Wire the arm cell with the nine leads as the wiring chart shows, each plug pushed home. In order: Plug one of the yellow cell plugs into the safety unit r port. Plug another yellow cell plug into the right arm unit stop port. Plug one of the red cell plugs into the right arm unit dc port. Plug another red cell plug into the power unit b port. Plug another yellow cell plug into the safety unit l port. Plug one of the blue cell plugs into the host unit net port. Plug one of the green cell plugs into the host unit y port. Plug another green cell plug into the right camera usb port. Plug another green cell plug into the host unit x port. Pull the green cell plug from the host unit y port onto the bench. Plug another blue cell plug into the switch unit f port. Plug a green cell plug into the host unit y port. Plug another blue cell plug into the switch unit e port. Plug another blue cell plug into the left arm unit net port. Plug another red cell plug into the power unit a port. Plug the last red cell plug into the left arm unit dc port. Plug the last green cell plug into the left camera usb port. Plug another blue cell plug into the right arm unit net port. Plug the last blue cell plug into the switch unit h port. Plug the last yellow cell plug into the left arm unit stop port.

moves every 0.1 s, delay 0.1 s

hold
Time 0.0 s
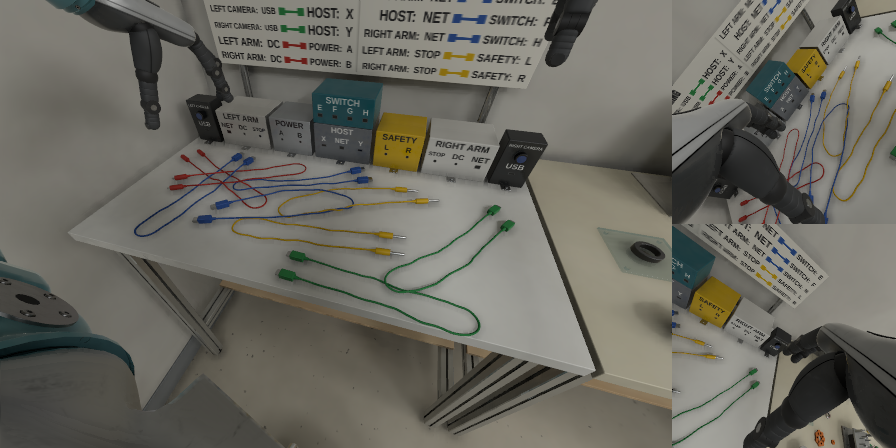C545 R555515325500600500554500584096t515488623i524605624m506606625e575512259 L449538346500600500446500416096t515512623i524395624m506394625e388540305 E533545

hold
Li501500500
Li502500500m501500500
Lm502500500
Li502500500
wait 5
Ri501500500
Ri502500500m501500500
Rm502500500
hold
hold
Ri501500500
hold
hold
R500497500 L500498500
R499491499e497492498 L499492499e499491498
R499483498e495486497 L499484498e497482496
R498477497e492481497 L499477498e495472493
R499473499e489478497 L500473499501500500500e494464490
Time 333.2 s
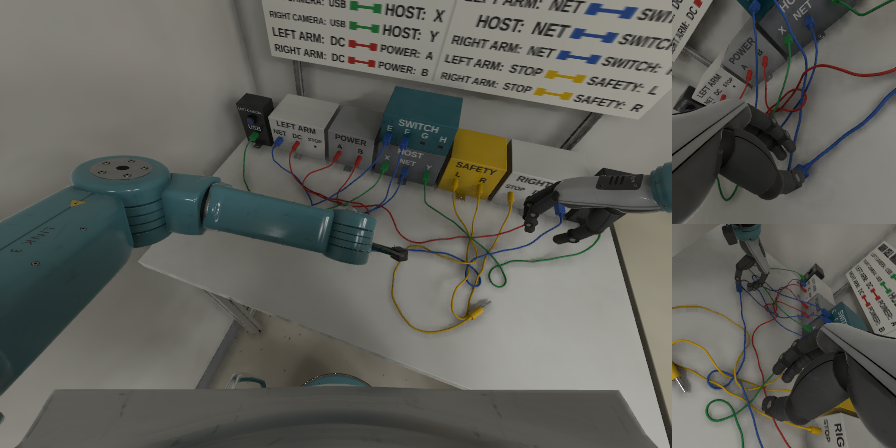C556 R590595310500600500424500565028t515525624i524568625m506569625e636534231 L505629324494600500503500400021t516471623i524435625m506434625e437566302 E500555

L498509500t500491498i499505499m500506498
L494504500500501499500t500502501i500499500m500499500
L490502500
L491502500500500500500t499507502
L497503500t500500501i500502501m500502501
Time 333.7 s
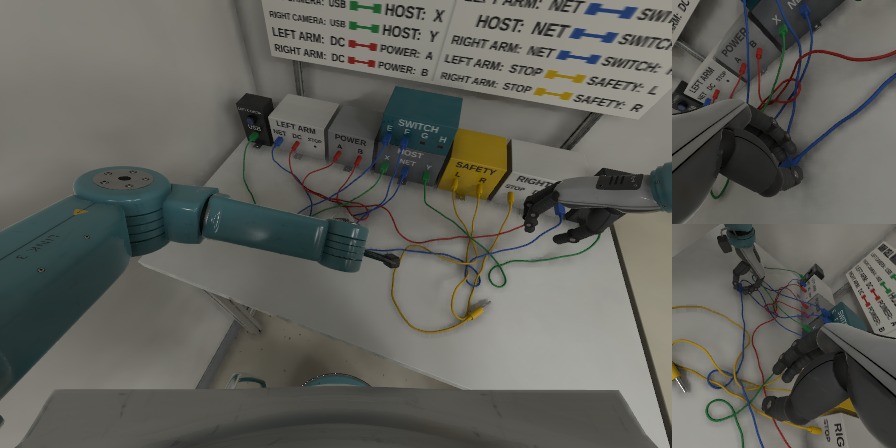C556 R590595310500600500424500565028t515525624i524568625m506569625e636534231 L503634324495600500502500400018t515469624i523436625m507436625e434568300 E500555

L500502500t500495500i500505500m500504500
Lt500493500i500506500m500505500
Lt500494500i500507500m500505500
Lt500499500i500501500m500505500
Lt500498499i500502499m500501500
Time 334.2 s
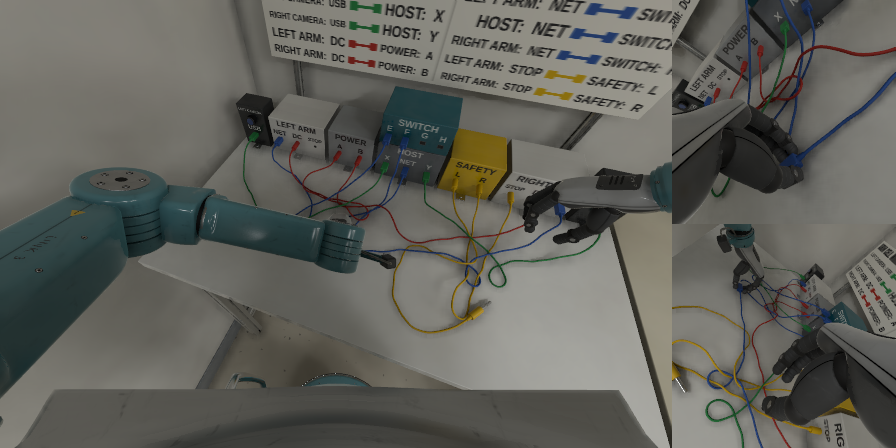C556 R590595310500600500424500565028t515525624i524568625m506569625e636534231 L502634324495600500503500400014t515467625i524439626m507438625e434568300 E500555

Lt501487496i499507497m500505497
Lt502478492i498512496m499509495
Lt503472489i497515495m499512494
Lm499512495
hold
Li498514495
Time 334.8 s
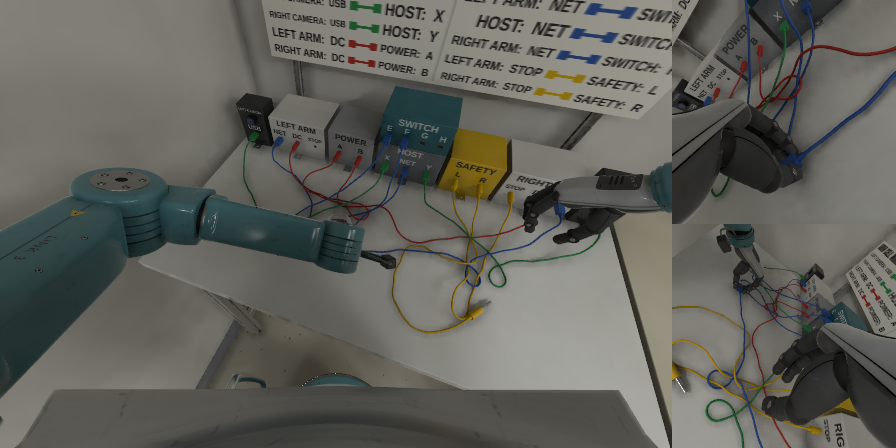C556 R590595310500600500424500565028t515525624i524568625m506569625e636534231 L502634324495600500503500400010t515466624i523441626m506440625e434568300 E500555

hold
hold
L500490500
L499480500500503500500e496486505
L500476500500512500500e488480507
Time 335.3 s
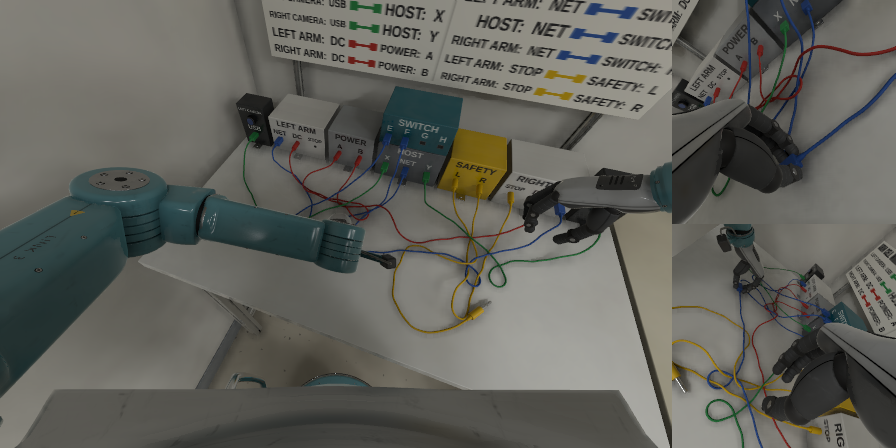C556 R590595310500600500424500565028t515525624i524568625m506569625e636534231 L502632323495600500502500400010t515466624i524441626m507440625e433566301 E500555

L500479500500521500500e481479505
L499480500500528500500e475478503
L499481500500532500500e473476501
L500482501499533500500e474476500
L500483501499532500500e475477498
